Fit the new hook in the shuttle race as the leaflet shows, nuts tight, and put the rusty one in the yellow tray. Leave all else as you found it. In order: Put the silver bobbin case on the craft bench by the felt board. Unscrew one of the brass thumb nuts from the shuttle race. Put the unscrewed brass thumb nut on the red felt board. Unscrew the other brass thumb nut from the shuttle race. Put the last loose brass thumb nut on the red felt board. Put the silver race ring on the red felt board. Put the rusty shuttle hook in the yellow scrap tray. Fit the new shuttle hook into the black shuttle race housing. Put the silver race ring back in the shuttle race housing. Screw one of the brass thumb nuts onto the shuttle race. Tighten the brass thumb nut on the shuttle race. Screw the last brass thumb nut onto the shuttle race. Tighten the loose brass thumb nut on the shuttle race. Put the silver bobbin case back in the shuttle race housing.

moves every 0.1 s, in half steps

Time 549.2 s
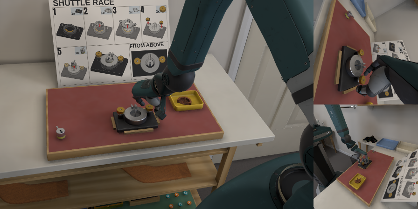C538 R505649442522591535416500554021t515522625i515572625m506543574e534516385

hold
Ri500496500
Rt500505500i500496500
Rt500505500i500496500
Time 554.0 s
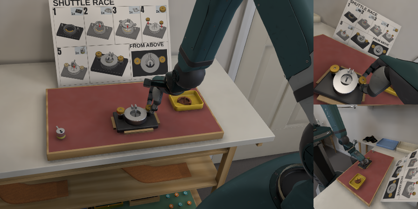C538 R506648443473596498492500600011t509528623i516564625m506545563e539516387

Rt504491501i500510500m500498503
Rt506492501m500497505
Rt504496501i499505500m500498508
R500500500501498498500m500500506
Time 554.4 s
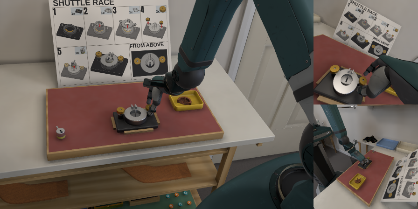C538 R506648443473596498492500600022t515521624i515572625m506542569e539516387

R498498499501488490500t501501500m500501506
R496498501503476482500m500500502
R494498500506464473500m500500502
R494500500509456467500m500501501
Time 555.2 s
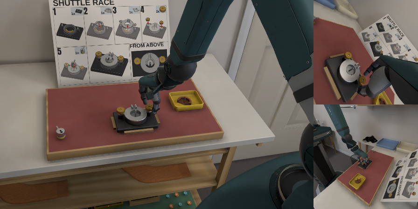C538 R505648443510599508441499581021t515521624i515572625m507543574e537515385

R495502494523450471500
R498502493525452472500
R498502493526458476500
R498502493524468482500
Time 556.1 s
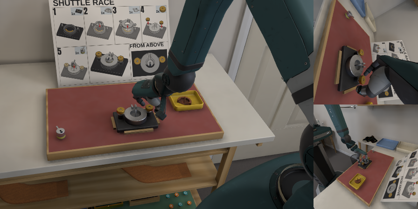C538 R505648442522591535416500554021t515521624i515572625m507543574e534516385

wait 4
R500490500
R500482500
R498478499
R496480499
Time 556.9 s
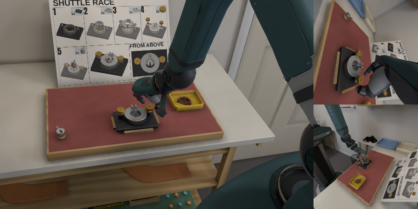C538 R505646442522591535416500554021t515521624i515572625m507543574e535514383

R482486497500496500500
R469494491500492500500
R456498487500490500500
R448500485500488500500
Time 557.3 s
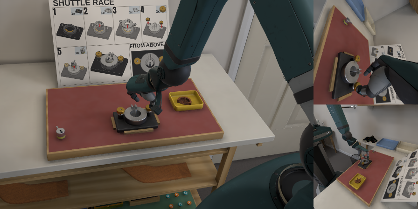C538 R499644441521591536413500550021t515521624i515572625m507543574e533513381

R444500484500488500500
R445500482500488500500
R449498483500490500500
R456500487500492500500
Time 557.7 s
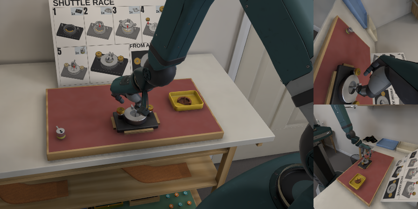C538 R489644438518591538410500543021t515521624i515572625m507543574e528514379

R471506492500494500500
R487510496
R493514496
R495518496
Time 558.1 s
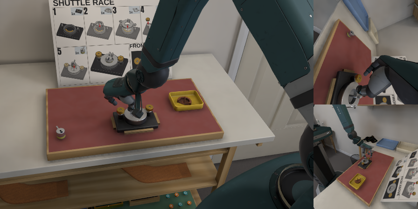C538 R485645437517591538408500540021t515521624i515572625m507543574e526516379

R495518496
R494514498500500500500
R496508499
hold
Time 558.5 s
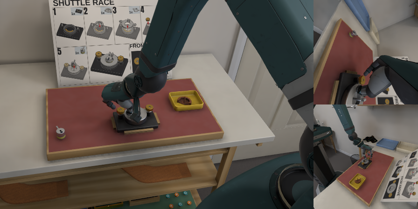C538 R484648436516591538408500540021t515521624i515572625m507543574e525518380

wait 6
Rt500504500i500496500
hold
Rt500504500i500496500
Rt500504500i500496500
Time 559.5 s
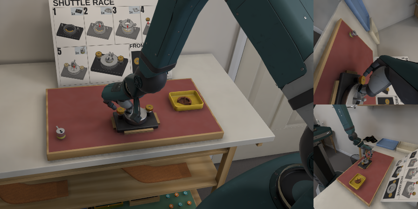C538 R484648436516591538408500540016t515525624i515568625m507543574e525518380

Ri500496500
Rt500503500i500496500
Rt500503500i500495500
Rt500504500i500495500
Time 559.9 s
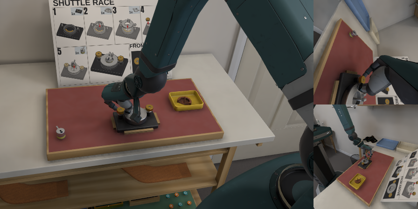C538 R484648436516591538408500540011t515528624i516564626m507544574e525518380

Ri500495500
Rt499500500i500498500
Rt501515496i502485495m500500499
Rt503531488i506470486m500500497
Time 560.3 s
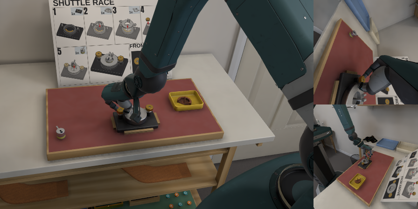C538 R484648436516591538408500540006t515531624i516560625m507544574e525518380

Rt506541479i509461476
Rm500500497
Rt506540478i509462476m500500497
Rm500500497
Rm500500497
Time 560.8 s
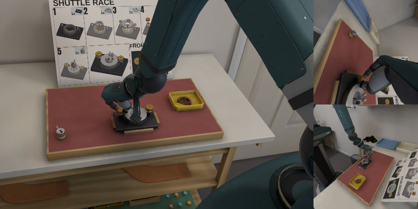C538 R484648436516591538408500540002t515534624i516558625m507544568e524518380

Rm500500497
R499500502495506503500
R501500502488512505500m500500497
R501498504483518508500
R501498504483524510500m500500497
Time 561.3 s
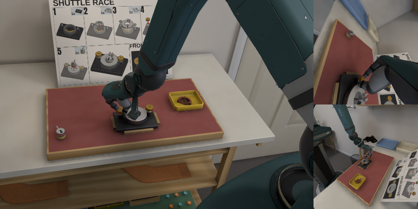C538 R484648436516593533411500545002t515534624i516558625m507544566e525518380

R501498504482526511500
R501498504482528511500
R503498505482528511500
R503498505484528512500
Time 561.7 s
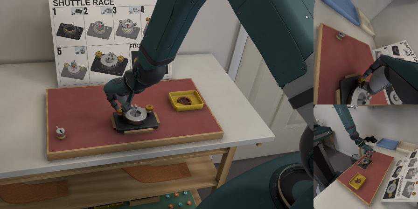C538 R484648436512598516422500562002t511534623i516557624m507544563e526518381

R505498506486528513500
R505498506486526513500
R505498506488526513500t513540478i508463477m500501499
R505498504487528515500
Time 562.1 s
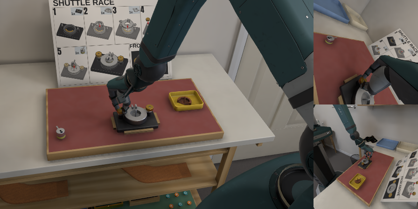C538 R484648436505600504435500576002t508534623i517556624m507544563e527518381

R505498504489528516500
R508498502489526516500t516540478
R508500502489526516500
R508500502491526516500t519539478i507465478
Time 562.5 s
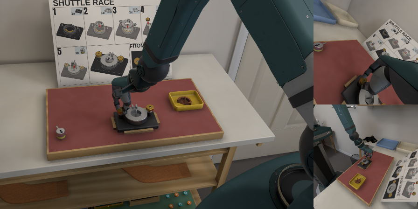C538 R484648437494600497451499587000t505535622i517556624m507545562e527518382

R506500502492524514500
R506500502494518513500
R504500501496512507500t521539478
hold
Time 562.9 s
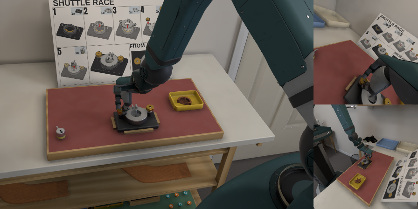C538 R484648437485599494462499593000t505535622i517556624m507545562e528518382

Rt522539478
hold
Rt518534484i505471484
Rt507514496i501488495
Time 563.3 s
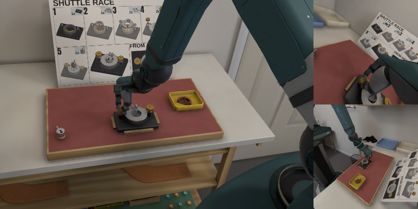C538 R484648437484599494463500593001t507535623i517556625m507545562e528518382

Rt498500500i500501500
Rt499497500i500502500
R502500501t499496500i500504500
Rt505486500i499513500m500499505
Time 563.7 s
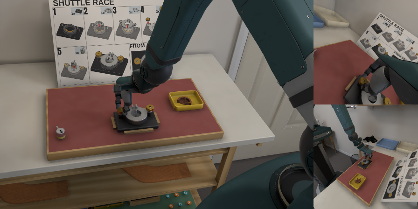C538 R484648437484599494463500593006t505532623i517560625m507545562e528518382

Rt509485501i499516500m500498507
Rt511486501i498512500m500498508
Rt506497501i499503500m500500506
Rt502502501m500501505
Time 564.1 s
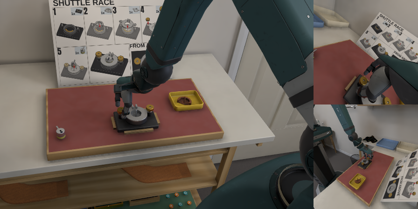C538 R484648437484599494463500593026t515517624i515574625m507543571e528518383

hold
Rt500503500
R500500500501498498500
R498500499504488493500
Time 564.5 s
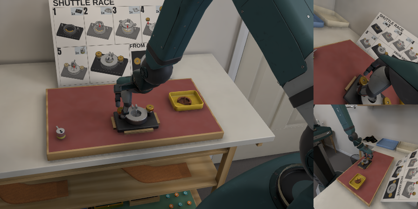C538 R484648437485599494463500593022t515521624i515572625m507544574e528518382

R496500499509474484500
R496498499513462477500
R495498496516454473500
R495500496521450471500
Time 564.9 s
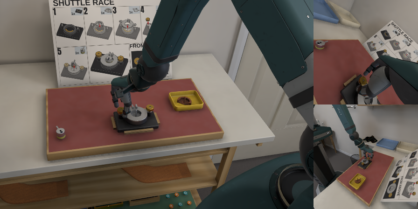C538 R484648437498600499446500584022t515522624i515572625m507544574e527518382

R495500494525448472500
R495502494528448475500
R496502493530450475500
R498502493531456480500
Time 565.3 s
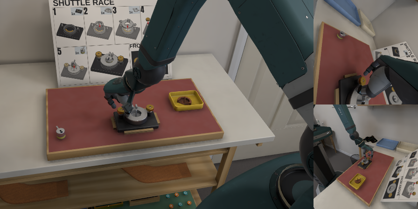C538 R484648437514597520419500559022t515522624i515572625m507544574e526518380

R500502494527464485500
R499502496517478490500
hold
hold
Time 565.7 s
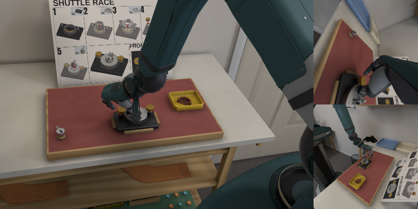C538 R484648436517591538408500540022t515522624i515572625m507544574e524518380

hold
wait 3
R500500500502500501500
hold
R500496500t500498500i500501500
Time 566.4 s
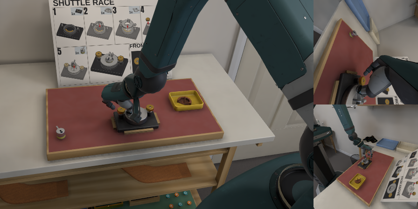C538 R484648436516591538408500540022t515522624i515572625m507544574e524518380

R500488500500500500500
R499480498
R499480498
R493484496500498500500
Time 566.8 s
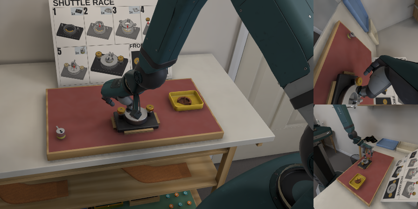C538 R484645436516591538408500540024t515520624i515573625m507544574e525516379

R480490490500494500500
R460492480501490498500
R441492468502484499500
R426494462502482501500
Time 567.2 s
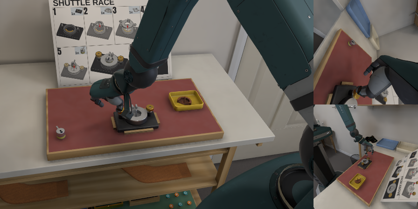C538 R474643431514590541405500531024t515520624i515573625m507544574e523515376

R420496460502482501500
R421500458500482500500
R424502459500484500500
R429506458500484500500
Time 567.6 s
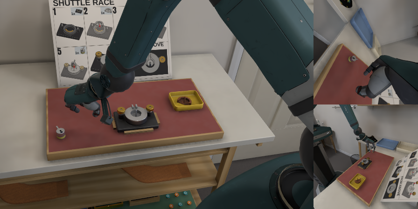C538 R459643424509590542402500520024t515520624i515573625m507544574e516517371

R430508461500486500500
R435512465500488500500
R446514470499490502500
R461514476499492502500
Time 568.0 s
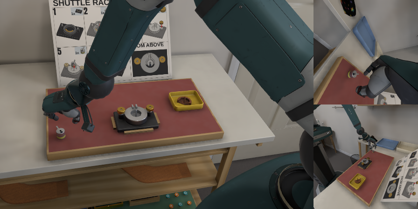C538 R447646417505590543401500512024t515520624i515573625m507544574e510521368

R477512485
R488512492
R495514496
R497512497
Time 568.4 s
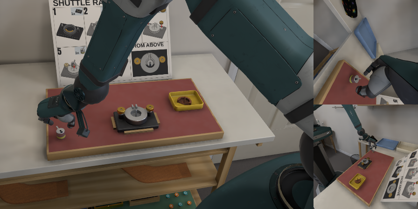C538 R445648416505590543401500511024t515520624i515573625m507544574e508523368

hold
hold
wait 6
R502504501502498501500
R502508501
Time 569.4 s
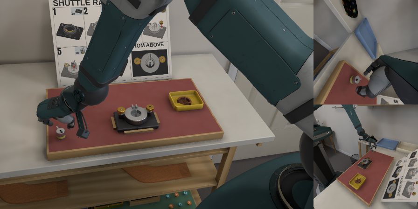C538 R444649416504590543401500510024t515520624i515573625m507544574e507524368

R502510499504498501500
R501510498503498503500
R501512498503498503500
R502512501503498503500
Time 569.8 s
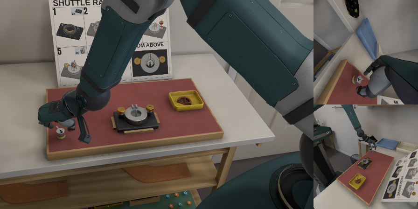C538 R445651416502589545400498509024t515520624i515573625m507544574e507526368

R502512501503498503500
R502512499503498503500
R501510498503498503500
R500508500
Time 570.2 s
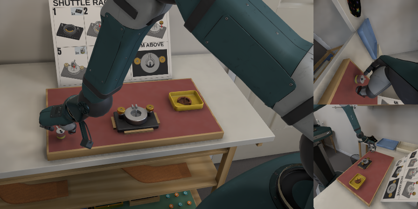C538 R445654415500588548400496508024t515520624i515573625m507544574e506528369

hold
hold
R500500500
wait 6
Rt500504500i500496500
hold
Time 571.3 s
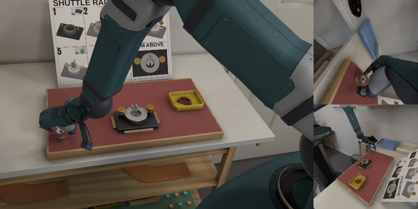C538 R445654416500588548400496508024t515520624i515573625m507544574e505528369

Rt500504500i500496500
Rt500504500i500496500
Ri500496500
Rt500503500i500496500
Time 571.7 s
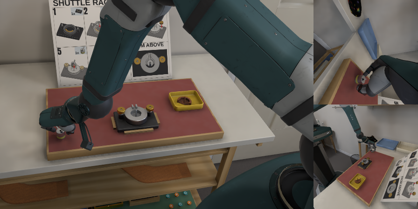C538 R445654416500588548400496508016t515525624i516567625m507544574e505528369

Rt500503500i500496500
Rt500503500i500496500
Rt500504500i500496500
Rt500504500i500495500
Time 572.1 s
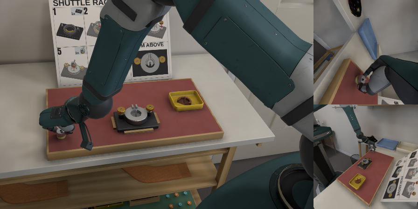C538 R445654416500588548400496508010t515529624i515563626m507544574e505528369

Rt500501500i500499500
Rt500504499i500495498m500500499
Rt500508498i501491497m500500497
hold
Rt501510498i502491498m500500497
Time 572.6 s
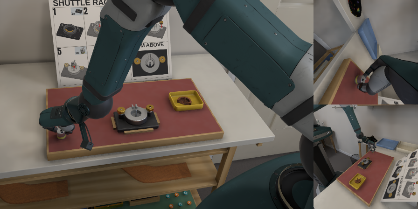C538 R445654416500588548400496508009t515529624i515562625m507544572e505528369

Rm500500497
Rt501511497m500500497
Ri501490497m500500497
Rm500500497
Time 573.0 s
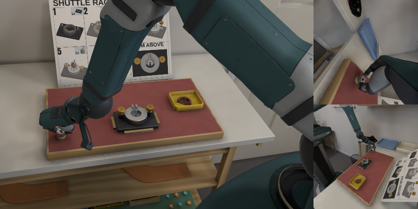C538 R445654416500588548400496508008t515530624i516562626m507544568e505528369

Rm500500497
hold
R500496500m500500497
R500492500
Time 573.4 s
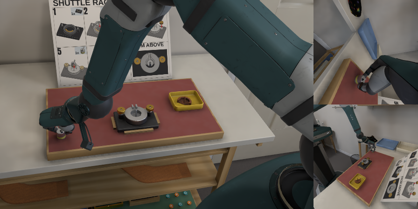C538 R445654416500588548400496508008t515530624i516562625m507544565e505528369

R500488500
R500486500
R502484501
R502484501
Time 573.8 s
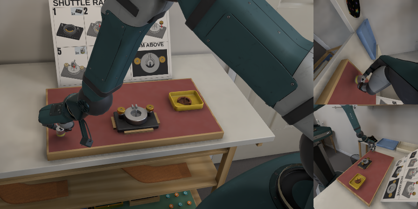C538 R445651416500588548400496508008t515530624i516562625m507544563e506526368

R504482501
R506480502500502500500
R513478506
R518476509500504500500
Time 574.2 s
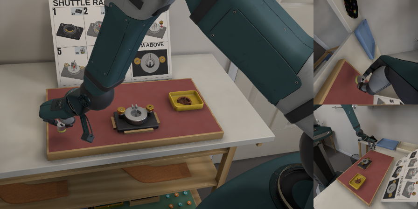C538 R445648416500588548400496508008t515530624i516562625m507544563e508523368

R524476511500506500500
R528476510498506499500
R530480513498506499500
R533484516500508500500
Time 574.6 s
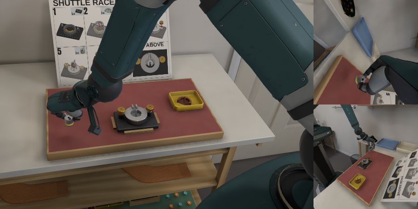C538 R451643418502588547401496512008t515530624i516562625m507544563e512518368

R537488517499508502500
R539490517498510499500
R544490521498510499500
R551494525498512499500
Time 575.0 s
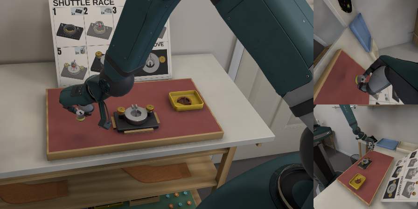C538 R459640421505589546402495519008t515530624i516562625m507544563e516515369

R557494527498514501500
R559494527498514501500
R559496526498514499500
R559496526498514499500
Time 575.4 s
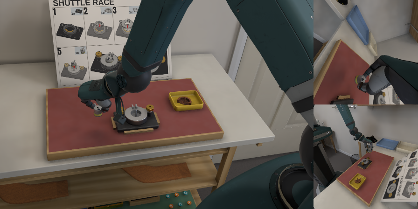C538 R471640426508589544404495528008t515530624i516562625m507544563e521513372

R555496524498514499500
R552498523498514501500
R548500522498512499500
R548500522498512499500
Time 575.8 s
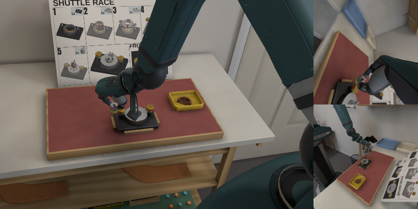C538 R481639431512590541407495537008t515530624i516562625m507544563e526511374

R546500522500512500500
R544502519500510500500
R541502518500510500500
R537502515500510500500
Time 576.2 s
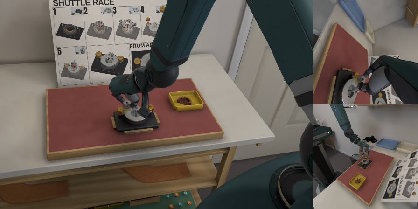C538 R489639434514590540410495543008t515530624i516562625m507544563e530510376

R532502513500508500500
R522504511500506500500
R514504508
R509504505
